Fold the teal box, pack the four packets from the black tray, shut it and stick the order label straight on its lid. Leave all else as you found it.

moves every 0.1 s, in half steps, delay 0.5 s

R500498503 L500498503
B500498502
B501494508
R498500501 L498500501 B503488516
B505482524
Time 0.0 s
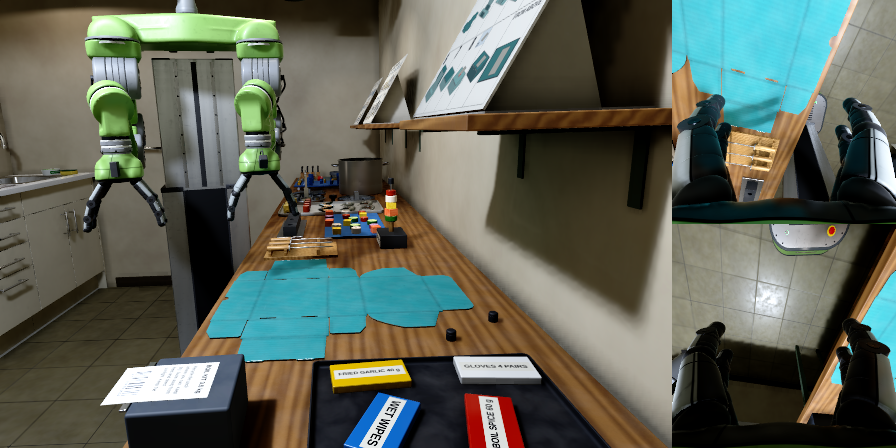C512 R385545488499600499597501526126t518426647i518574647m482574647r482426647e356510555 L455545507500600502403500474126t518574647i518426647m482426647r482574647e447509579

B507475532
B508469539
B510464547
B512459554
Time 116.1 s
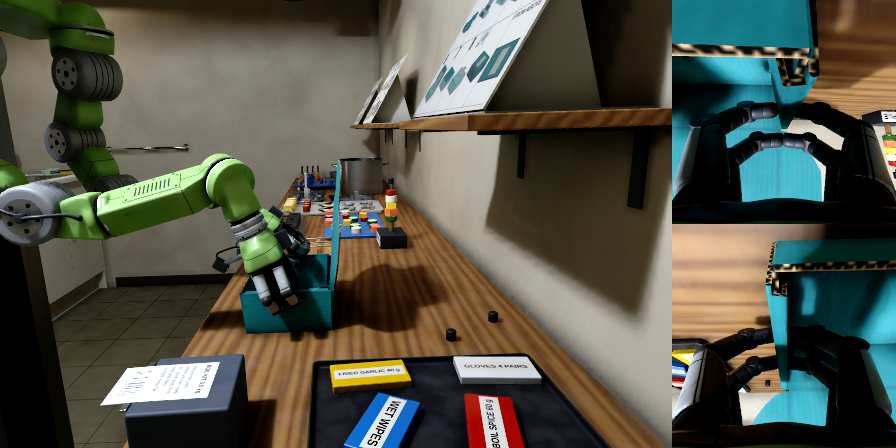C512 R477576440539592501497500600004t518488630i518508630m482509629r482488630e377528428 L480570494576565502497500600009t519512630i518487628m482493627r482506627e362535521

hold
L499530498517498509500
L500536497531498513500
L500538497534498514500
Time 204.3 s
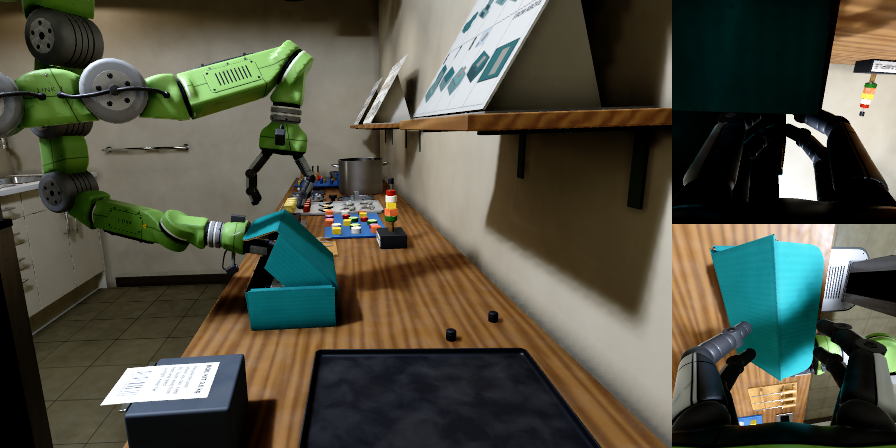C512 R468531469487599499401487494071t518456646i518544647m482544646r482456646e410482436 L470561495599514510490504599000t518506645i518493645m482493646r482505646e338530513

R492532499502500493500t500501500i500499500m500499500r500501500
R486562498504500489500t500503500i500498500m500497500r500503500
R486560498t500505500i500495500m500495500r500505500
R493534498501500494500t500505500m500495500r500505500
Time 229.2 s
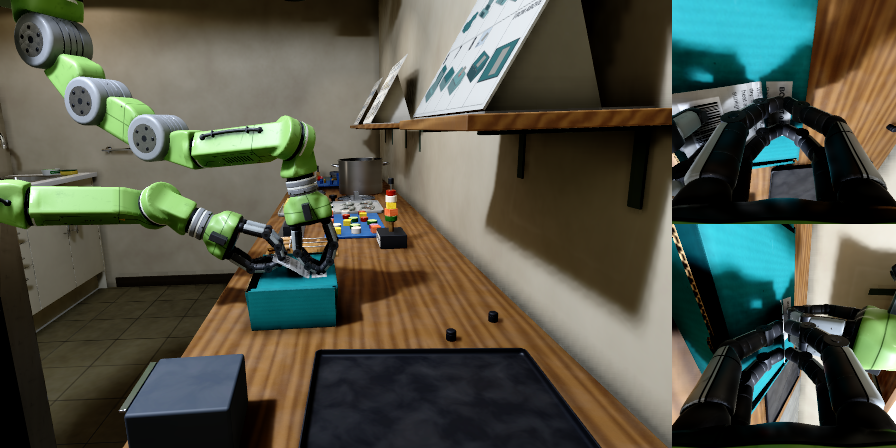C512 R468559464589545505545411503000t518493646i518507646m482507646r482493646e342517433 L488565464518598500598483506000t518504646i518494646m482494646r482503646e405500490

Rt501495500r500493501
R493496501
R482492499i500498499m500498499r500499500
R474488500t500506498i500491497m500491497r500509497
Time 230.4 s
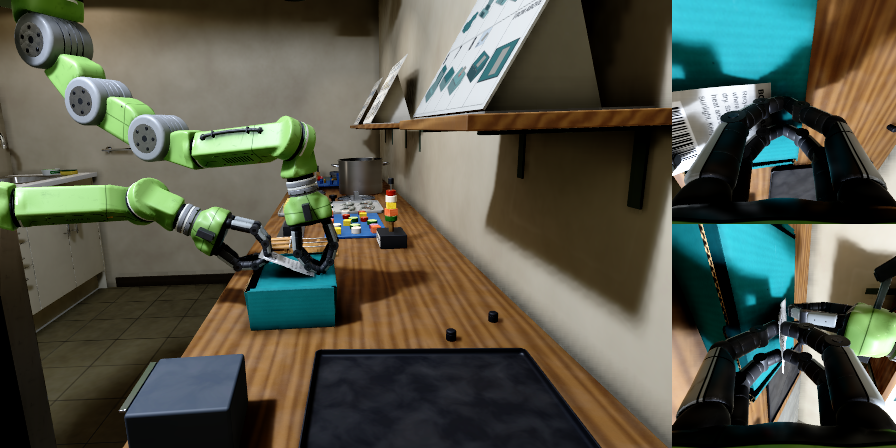C512 R462556464589546505545411503000t519490644i518503642m482505643r482492643e336518431 L488565464517598500598483506000t518504646i518495646m482494646r482504646e405501490

Ri500502501m500502501r500499500
Rm500502501
Rt500499500
Rt499500500i500499500m500499500r500501500 L496500501t500481489i500528483m500527484r500473483
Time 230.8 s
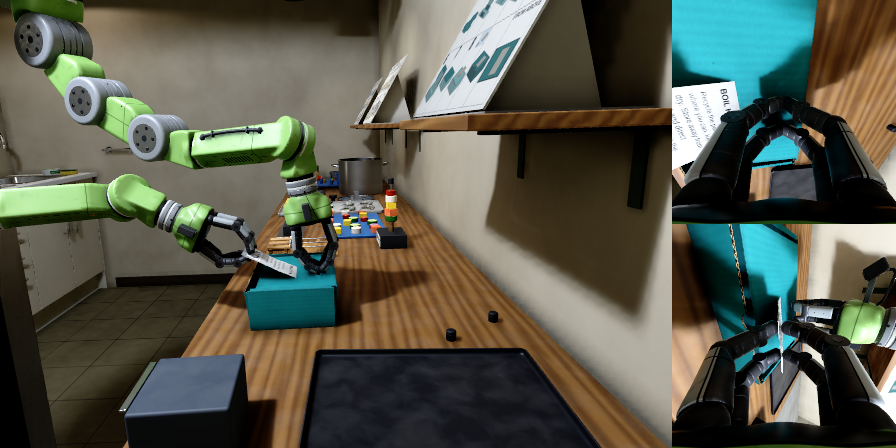C512 R454554463589546505545411503001t519488645i518505644m482505644r482489645e328519429 L488565464518598500598483506000t518504646i518495646m482494646r482504646e405500490

Rt500503499i500496499m500496499r500505499 L496486501500500503500t500484492i500524487m500522488r500477487
Rt500504499i500494498m500494498r500506499 L494470505499500506500t500486493i500520489m500519490r500481489
Rt500504498i500494497m500494497r500506498 L494456518499500506500t500488494i500518491m500517492r500483491
R497496500t500504499i500494498m500493498r500506498 L492454535499498506500t500489495i500516492m500515493r500485493
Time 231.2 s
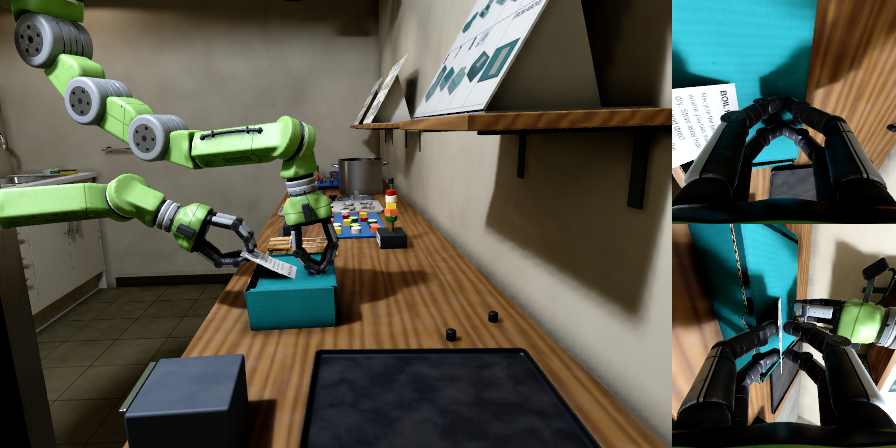C512 R454554463589545505545411503003t519488646i518507645m482507645r482489645e328520428 L488565464517598500598483506000t518504646i518495646m482494646r482504646e405500490

R497482500499502498500 L492454547t500490495i500515493m500513494r500486493
R502468499499502496500 L492456557t500491496i500514494m500513494r500487494
R513466500m500494497 L495454561i500513494m500512494r500488494
R526474500499500496500e512492503 L496456559t500492496i500513494m500511495e503504526
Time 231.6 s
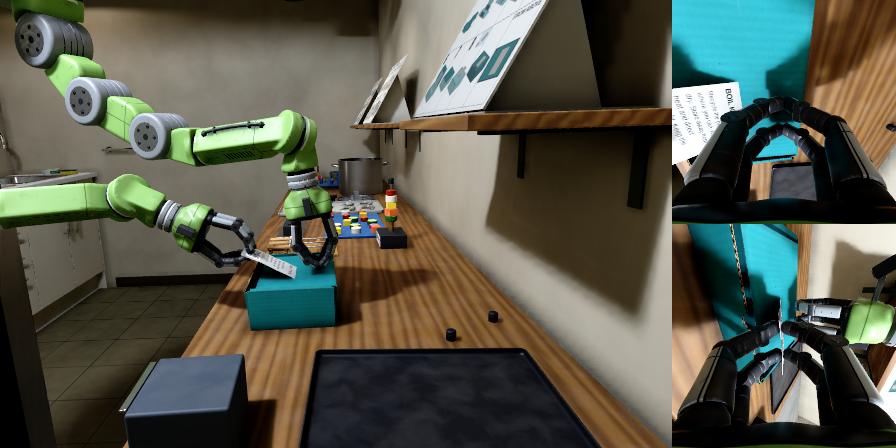C512 R454555463589546505545411503000t519490645i518504644m482505645r482491645e328520428 L488562465515599499599485506000t518504646i518494647m482494646r482504646e405500490

R542482502 L497470538i500512494r500489495
R555488502500500497500 Lm500511495
R560492501
R551500500 Li500512495
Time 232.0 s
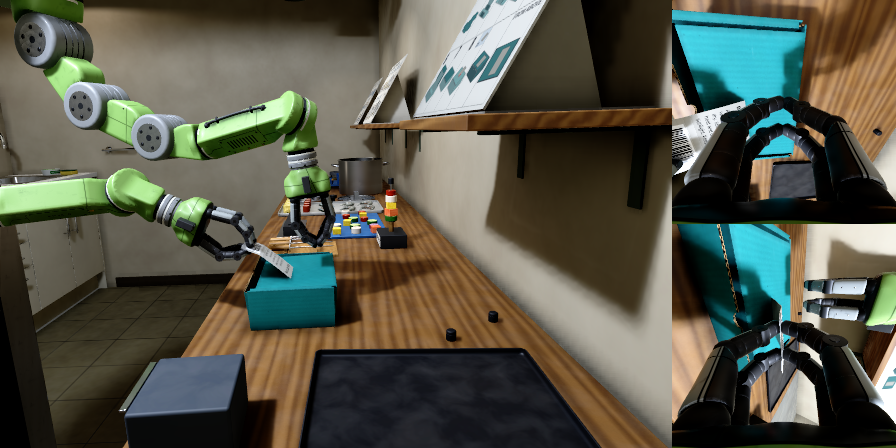C512 R455550463590544504544410503000t519490646i518504645m482504645r482491645e328519428 L487553475514599499599486507000t518505647i518494647m482493646r482504646e405500494

R530498499
hold
Lm500510495
Lr500490495
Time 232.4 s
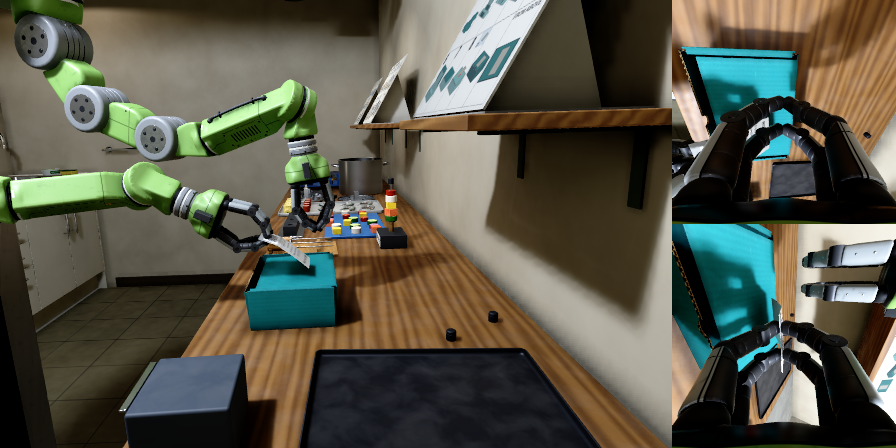C512 R464547464591542504542409503000t519490646i518504645m482504645r482491645e335517431 L487548482513599499599487507000t518505647i518494647m482493646r482504647e404501498

Ri500494497
Lt500493497i500512495
Rt500503499
R499500498
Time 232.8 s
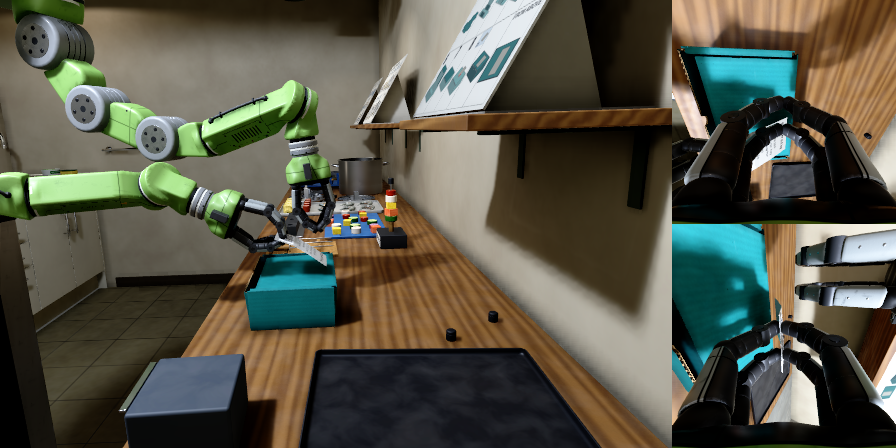C512 R470547464591542504542409503000t519490646i518504645m482504645r482491645e341515433 L487548482513599499599487507000t518505647i518494647m482493646r482504647e405501498

Rm500494497
R497498500
hold
hold
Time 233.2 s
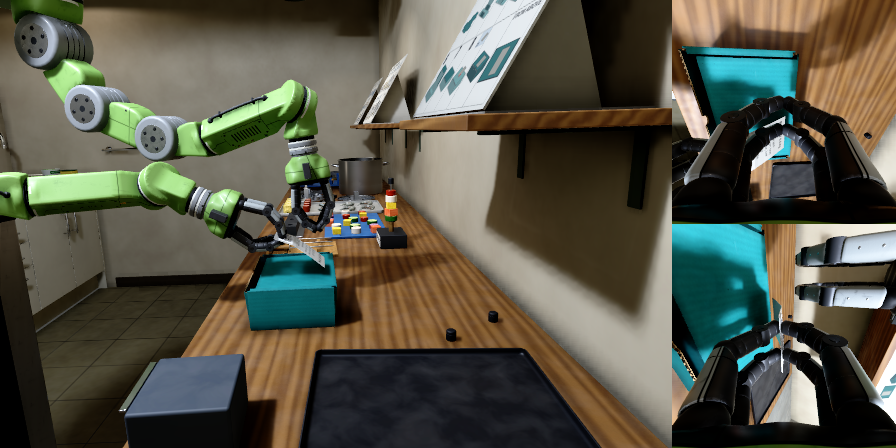C512 R470547464591542504542409503000t519490646i518503645m482504645r482491645e341515433 L487548482513599499599487507000t518505647i518494647m482493646r482504646e405501498

R500514497500498497500r500505498 L501504466501502504500
R502528496 L503512433499502508500
R499530496500498500500 L504516418500502510500
R495524497 L501522428499502508500
R492522499500500503500 L500526449499502506500
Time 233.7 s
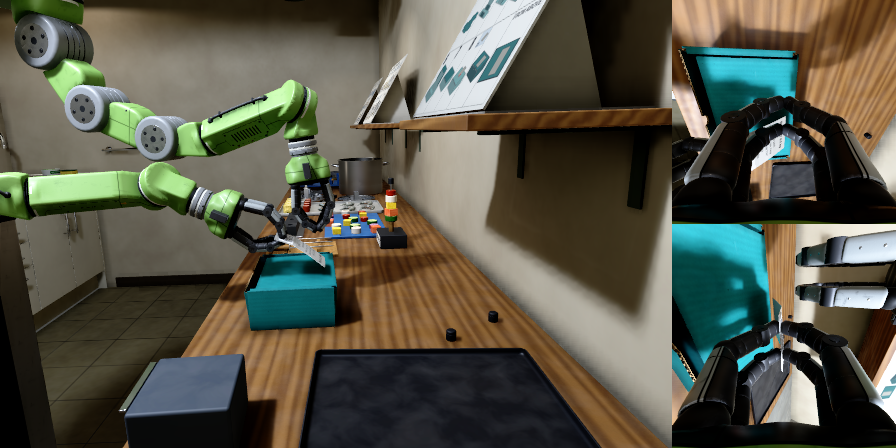C512 R470547464591542504542409503000t519490646i518503645m482504645r482491645e341515433 L487548482513599499599487507000t518505647i518494647m482493646r482504646e405501498

R490520500501500504500 L500530474500500503500
R490518500 L499532493498500501500
R490518500500500503500 L497536500498500501500
R494510499 L497532502
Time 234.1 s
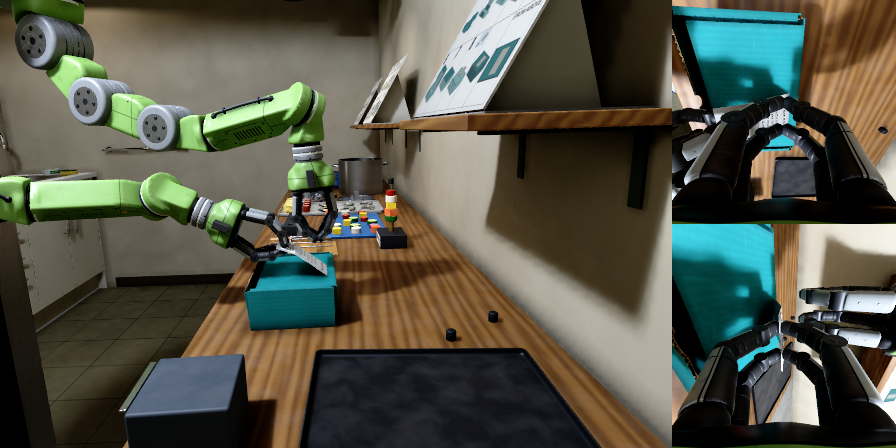C512 R471552463591542505541409503000t519490646i518503645m482504645r482491645e342516433 L488551469507600499600493505000t518505647i518494647m482493646r482504646e409496493

L498524501
Rm500493497 L497520500
L497520500
L497522500
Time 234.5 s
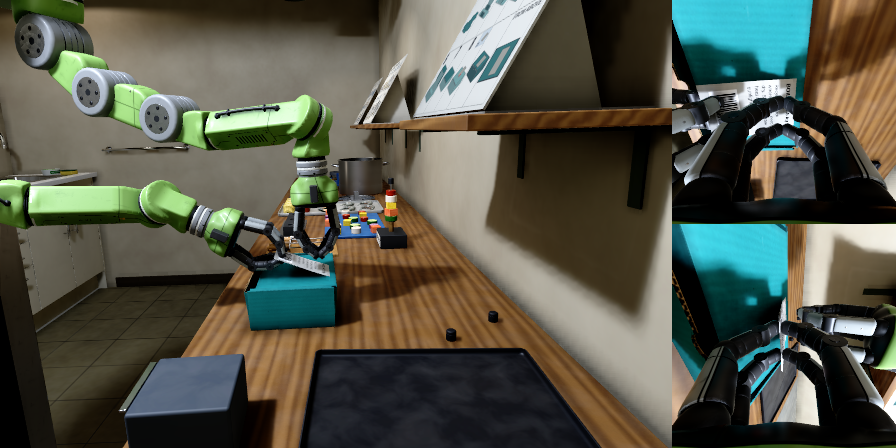C512 R469557463590544505543410503000t519490646i518503645m482504645r482491645e342517433 L488558464504600499600496505000t518505647i518494647m482493646r482504646e412491489

L496522501
Rr499506498
Rm500494497r499506498 L493520501
Rr499507498
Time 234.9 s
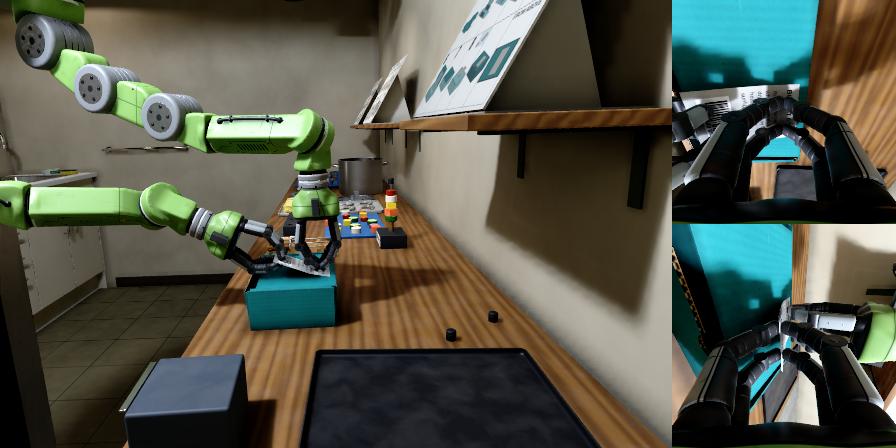C512 R469558463590544505544410503000t519490646i518503645m482504645r482491645e342517433 L488564465503600499600497505000t518505647i518494647m482493646r482504646e413490489

hold
hold
Rt500502499i500497498m500497498r500503498
R500498500t500501500i500499500m500499500r500500499
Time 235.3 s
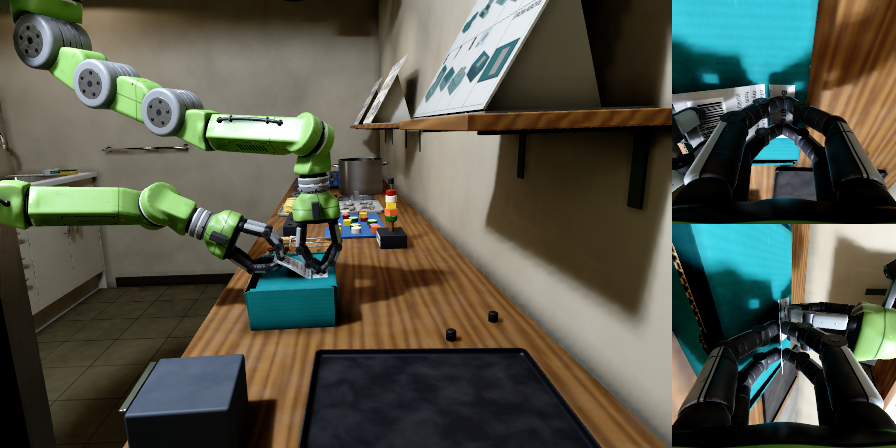C512 R469558463590544505544410503000t519490646i518503644m482503645r482490646e342517433 L489565464505600499600496505000t518505647i518494646m482493646r482504646e415488488

Rt500499500i500501500m500501500r500499500
R502496499
R503492500t500499500i500501500m500501500r500499500
R506490501t500498500i500502500m500502500r500498500
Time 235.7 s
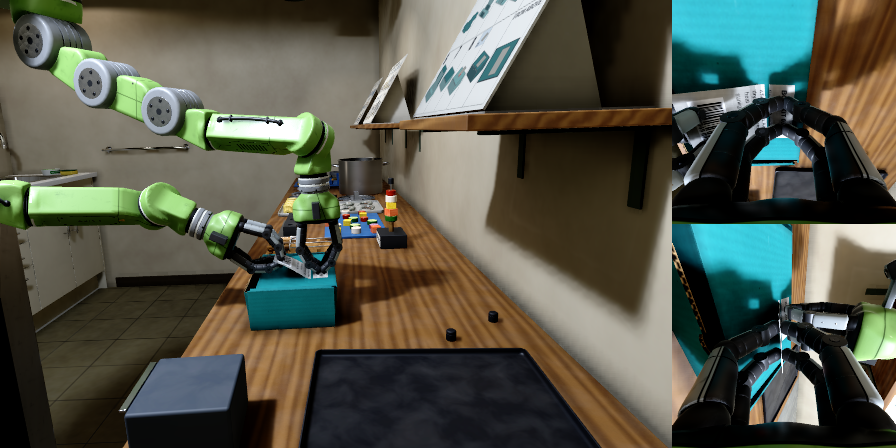C512 R469558463590544505544410503000t519490646i518503644m482503645r482490646e342517433 L489565464505600499600496505000t518505647i518494646m482493646r482504646e415488488

Rt500492500i500511501m500511501r500492500
Rt500485499i500517501m500518501r500485499
Rt500484499i500516501m500516501r500485499
Rt500488499i500510501r500487499
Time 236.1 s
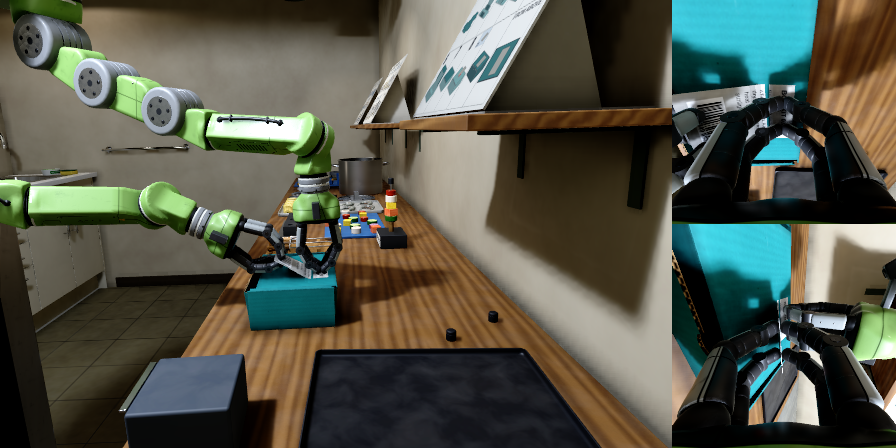C512 R469557463590544505544410503000t519488646i518504645m482504645r482489646e342517433 L489565464505600499600495505000t518505647i518494646m482493646r482504646e415488488

Rt500493500i500505501m500505501
Rt500501500i500497500m500497500r500502500
Rt500504500r500506500
R503500500r500507500
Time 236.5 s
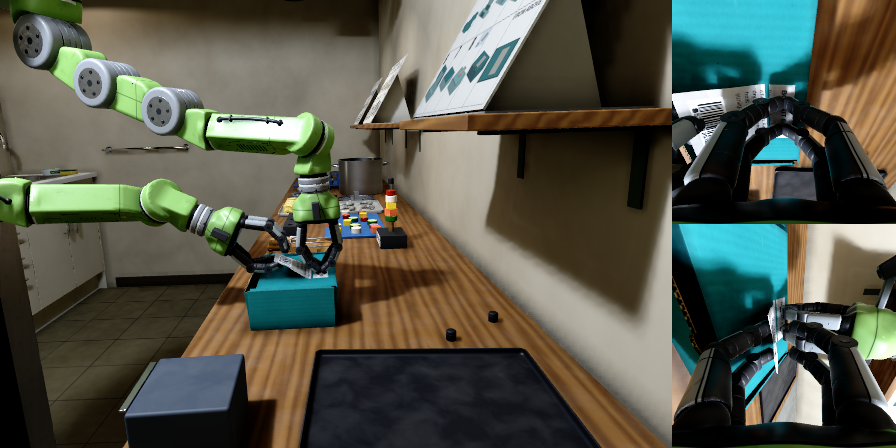C512 R470556463590544505544410503028t518474646i518518646m482519646r482476646e343516433 L489565464505600499600495505000t518505647i518494646m482493646r482504646e415488488

Rt500503500
hold
Rm500499500
Rt500501501i500499500m500498500
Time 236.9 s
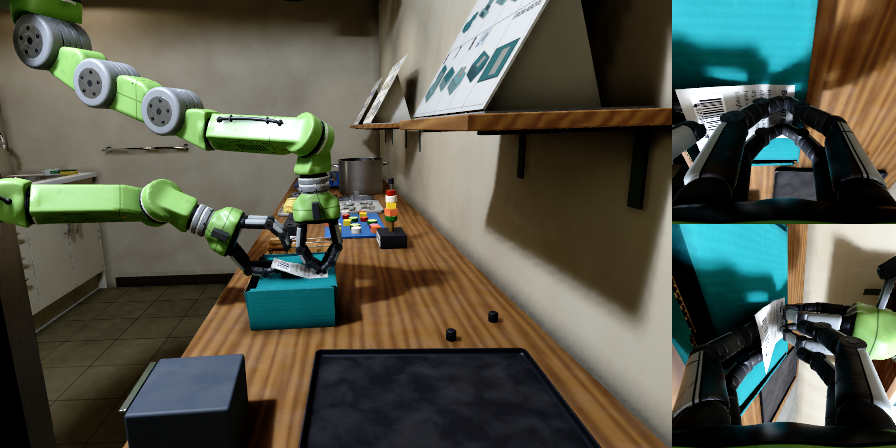C512 R470556463590544505544410503035t518470646i518521646m482521646r482471646e343516433 L489565464505600499600495505000t518505647i518494646m482493646r482504646e415488488

R497500500t500501500m500499500
R493500498t500499500i500501500m500501500
R488500497r500499500
R485498497m500502500
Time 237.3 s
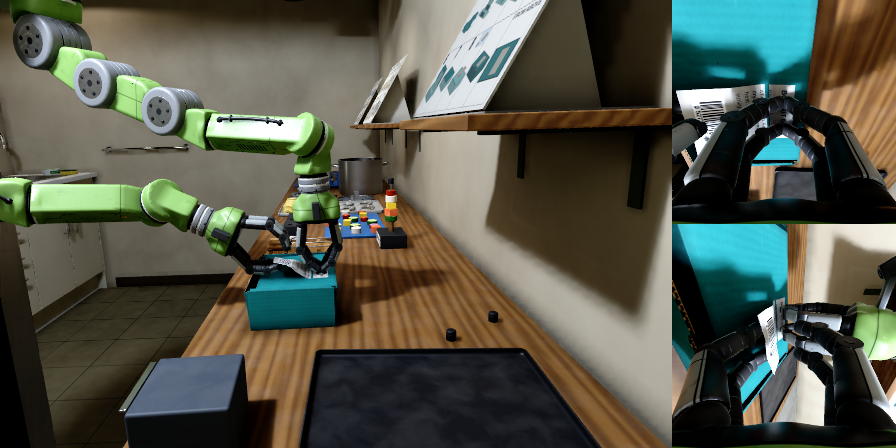C512 R470556463590544505544410503028t518474646i518518646m482519646r482476645e343516433 L489565464505600499600495505000t518505647i518494646m482493646r482504646e415488488

R502500499m500501500r500501499 L500500500500500500500
Rt500501499i500501500m500501500r500501499
Rt500499499i500502500m500502500r500499499
Rt500498500
